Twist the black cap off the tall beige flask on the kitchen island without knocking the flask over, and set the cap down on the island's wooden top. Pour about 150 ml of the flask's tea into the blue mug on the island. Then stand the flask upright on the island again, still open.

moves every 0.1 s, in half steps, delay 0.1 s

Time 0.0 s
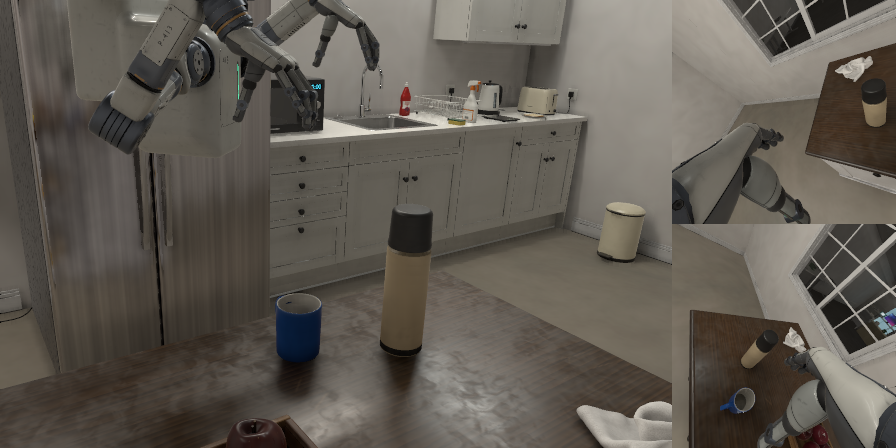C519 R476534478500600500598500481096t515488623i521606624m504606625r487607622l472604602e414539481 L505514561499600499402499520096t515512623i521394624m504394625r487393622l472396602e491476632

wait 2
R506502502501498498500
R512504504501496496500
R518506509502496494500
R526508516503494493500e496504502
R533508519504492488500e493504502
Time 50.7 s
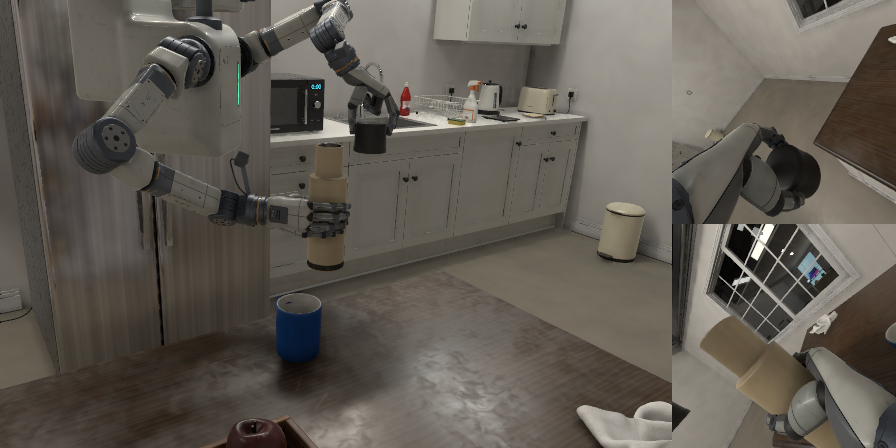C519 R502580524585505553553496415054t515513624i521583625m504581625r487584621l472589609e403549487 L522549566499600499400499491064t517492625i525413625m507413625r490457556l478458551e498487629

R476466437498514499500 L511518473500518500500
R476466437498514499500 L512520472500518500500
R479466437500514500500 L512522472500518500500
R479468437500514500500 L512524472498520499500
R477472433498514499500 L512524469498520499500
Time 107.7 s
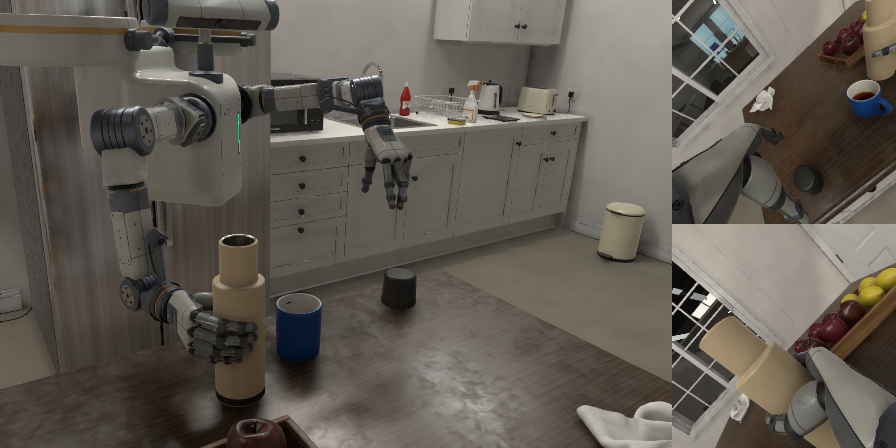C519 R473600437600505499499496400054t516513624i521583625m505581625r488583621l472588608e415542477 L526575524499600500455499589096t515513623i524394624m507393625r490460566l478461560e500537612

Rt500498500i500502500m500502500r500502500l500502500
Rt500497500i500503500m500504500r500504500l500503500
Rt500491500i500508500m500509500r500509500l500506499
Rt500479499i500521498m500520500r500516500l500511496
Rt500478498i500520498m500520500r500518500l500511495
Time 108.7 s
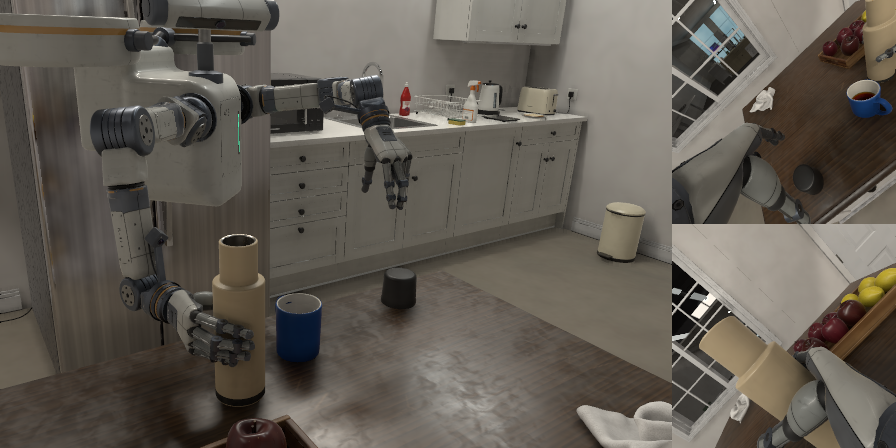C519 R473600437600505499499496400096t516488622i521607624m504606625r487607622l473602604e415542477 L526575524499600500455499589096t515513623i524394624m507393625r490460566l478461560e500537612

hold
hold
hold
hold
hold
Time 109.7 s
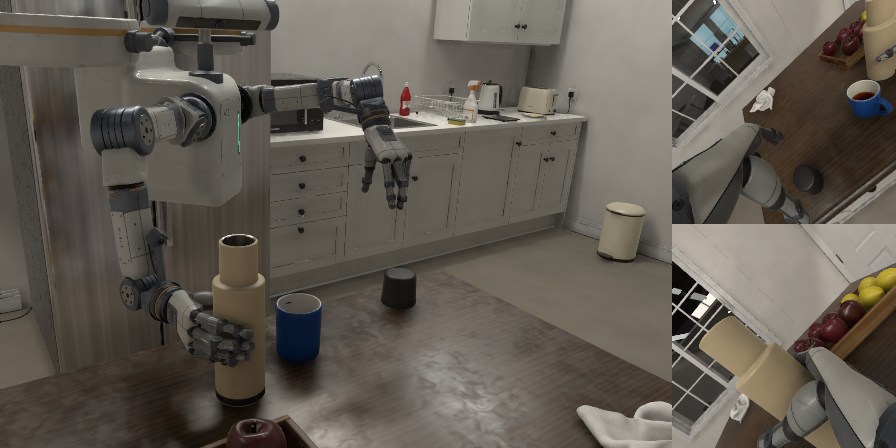C519 R473600437600505499499496400096t515488622i521606624m504606625r487607622l473602604e415542477 L526575524499600500455499589096t515513623i524394624m507393625r490460566l478461560e500537612

hold
hold
hold
hold
hold
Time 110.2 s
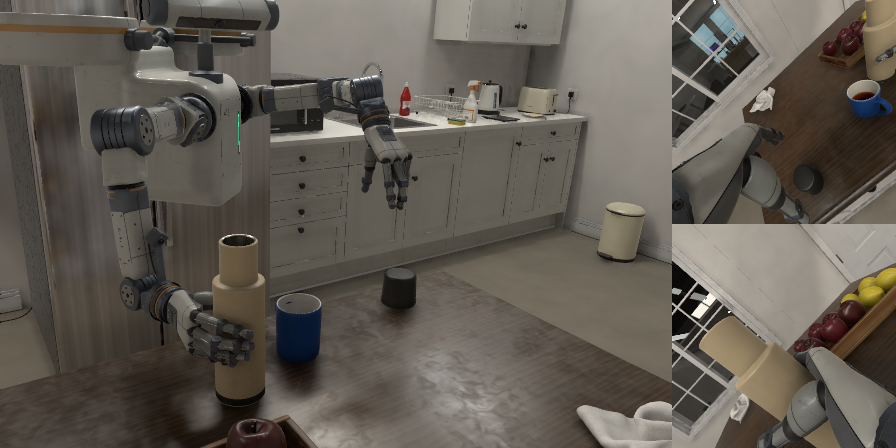C519 R473600437600505499499496400096t515488622i521606624m504606625r487607622l473602603e415542477 L526575524499600500455499589096t515513623i524394624m507393625r490460566l478461560e500537612

hold
hold
hold
hold
hold
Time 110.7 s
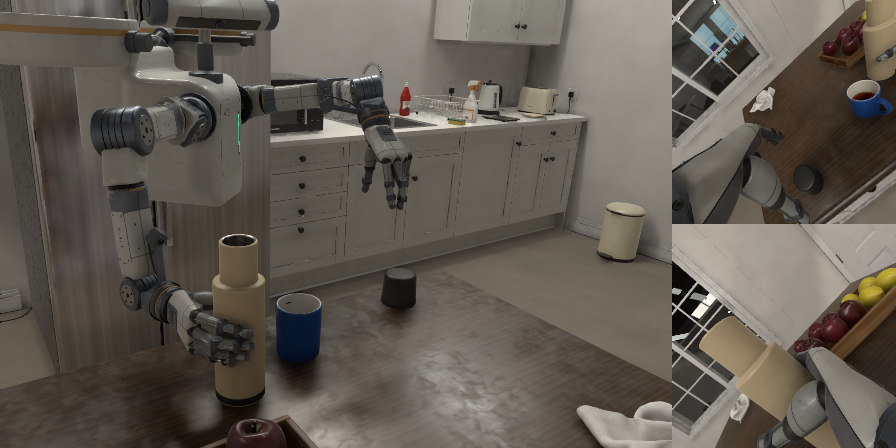C519 R473600437600505499499496400096t515488622i521606624m504606625r487607622l473602603e415542477 L526575524499600500455499589096t515513623i524394624m507393625r490460566l478461560e500537612

hold
hold
hold
hold
R497500500
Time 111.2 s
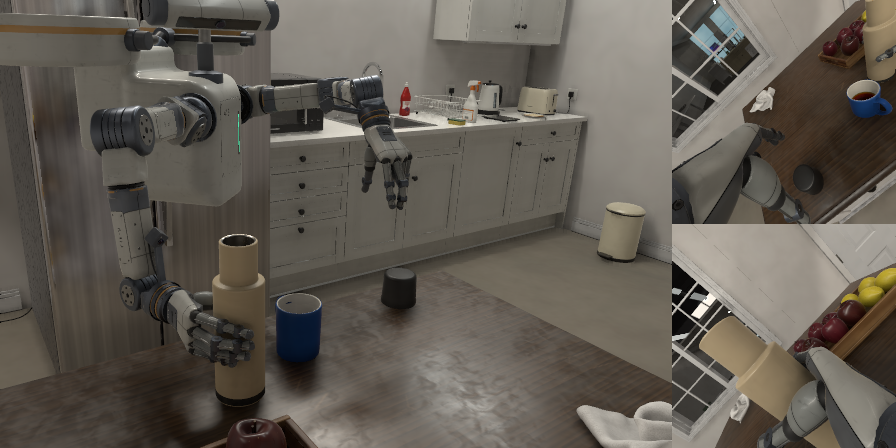C519 R473600437600505499499496400096t515488622i521606624m504606625r487607622l473603603e415542477 L526575524499600500455499589096t515513623i524394624m507393625r490460566l478461560e500537612

R493500502
R487500500
R483498499
R477496500
R473496502
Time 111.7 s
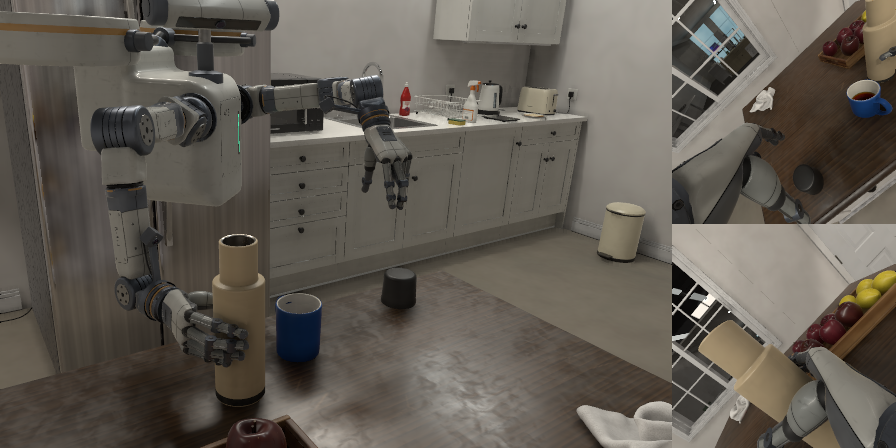C519 R470600437600505499499496400096t515488622i521606624m504606625r487607622l472603603e415542477 L526575524499600500455499589096t515513623i524394624m507393625r490460566l478461560e500537612

R470496502
R469494501
R466488501
R464484500
R462482500
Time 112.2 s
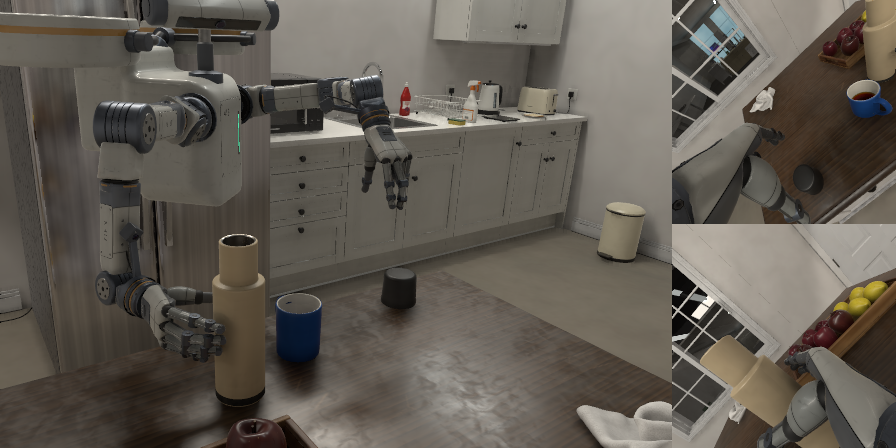C519 R462598438600505498499496400096t515488622i521606624m504606625r487607622l472603603e416539478 L526575524499600500455499589096t515513623i524394624m507393625r490460566l478461560e500537612

R462478500
R460476502
R459474500
R459472500
R463472501
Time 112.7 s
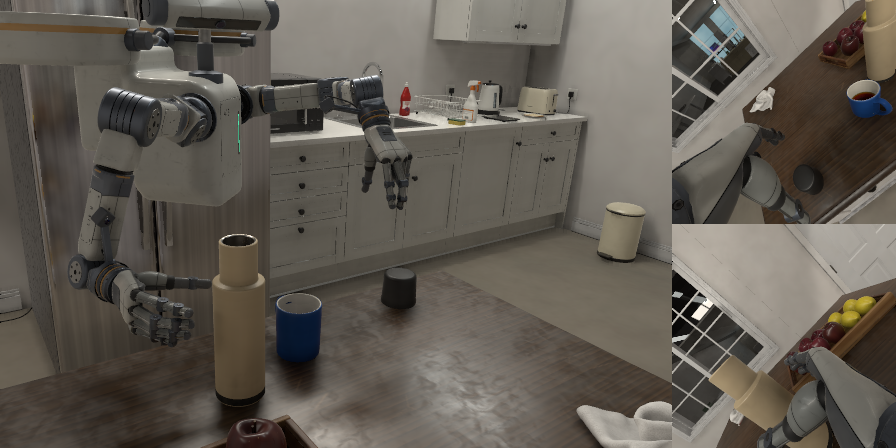C519 R451592438600505498499496400096t515488622i521606624m504606625r487607622l472603603e419536478 L526575524499600500455499589096t515513623i524394624m507393625r490460566l478461560e500537612

R469474501
R473478499
R478484498
R484490500
hold
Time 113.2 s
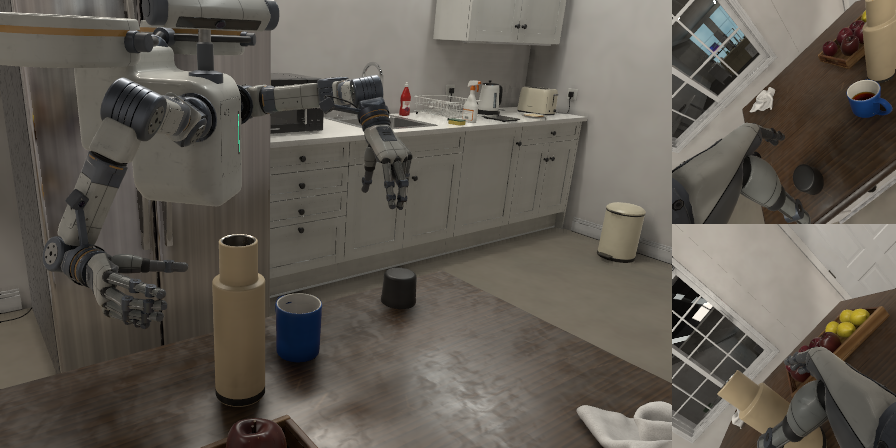C519 R443586438600505499499496400096t515488622i521606624m504606625r487607622l472604603e420533479 L526575524499600500455499589096t515513623i524394624m507393625r490460566l478461560e500537612

hold
hold
hold
hold
hold
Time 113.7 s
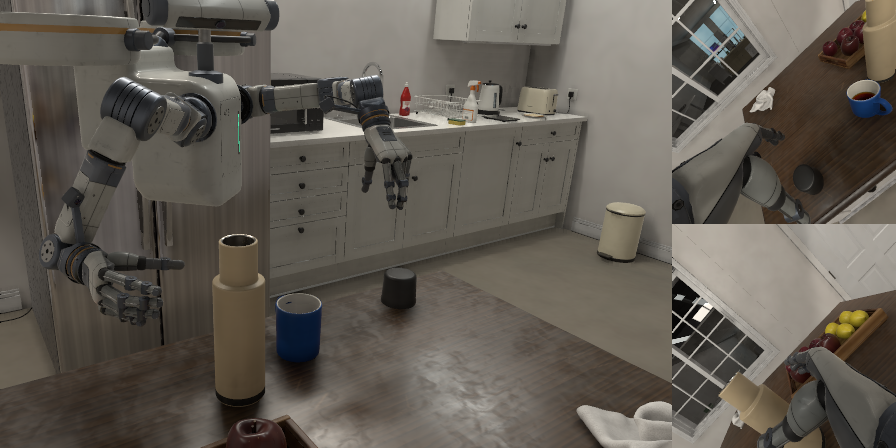C519 R442585438600505499499496400096t515488622i521606624m504606625r487607622l472604603e420533479 L526575524499600500455499589096t515513623i524394624m507393625r490460566l478461560e500537612

hold
hold
hold
hold
hold
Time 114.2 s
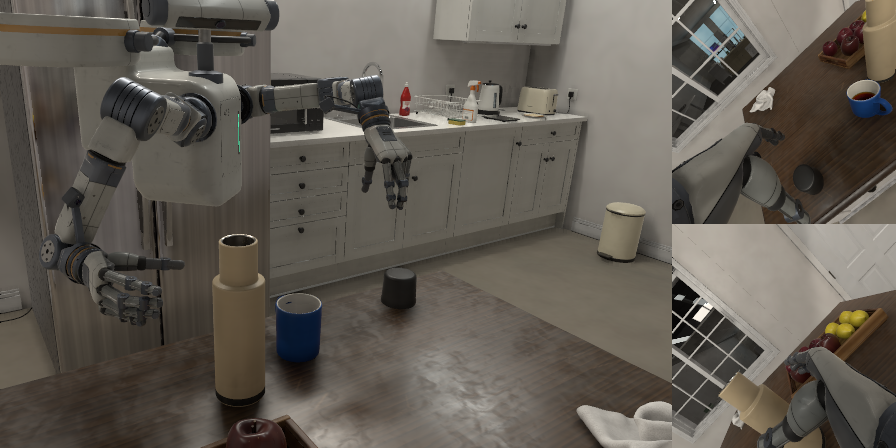C519 R442585438600505499499496400096t515488622i521606624m504606625r487607622l472604603e420533479 L526575524499600500455499589096t515513623i524394624m507393625r490460566l478461560e500537612

hold
hold
hold
hold
hold
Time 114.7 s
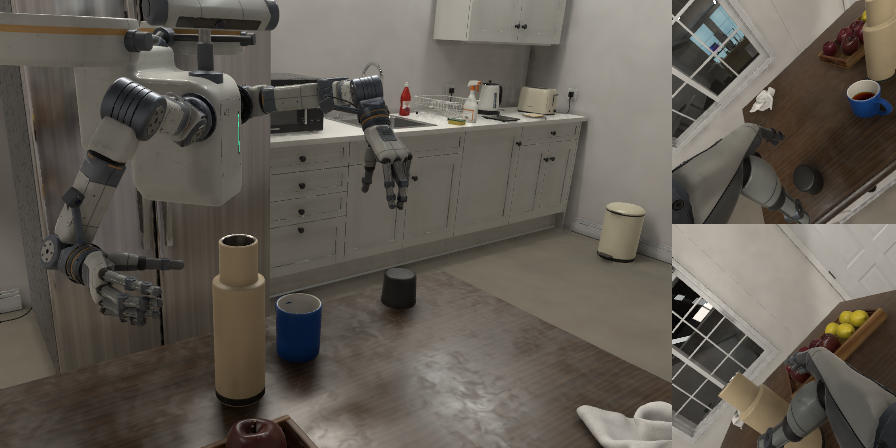C519 R442585438600505499499496400096t515488622i521606624m504606625r487607622l472604603e420533479 L526575524499600500455499589096t515513623i524394624m507393625r490460566l478461560e500537612

hold
hold
hold
hold
hold
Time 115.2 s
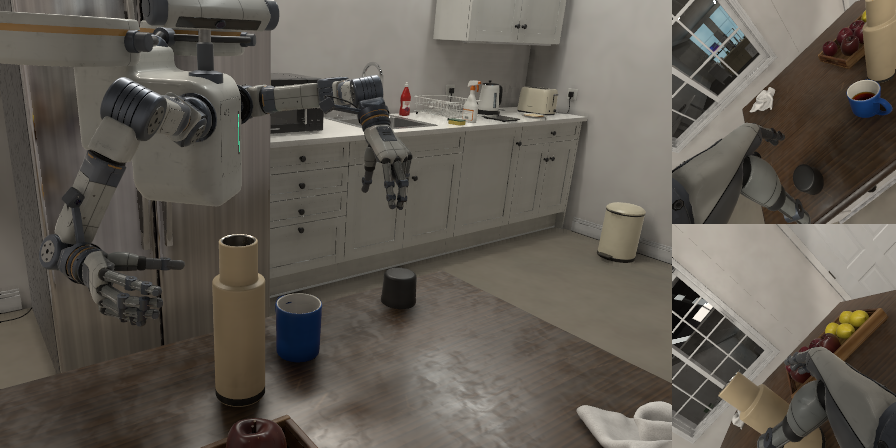C519 R442585438600505499499496400096t515488622i521606624m504606625r487607622l472604603e420533479 L526575524499600500455499589096t515513623i524394624m507393625r490460566l478461560e500537612

done
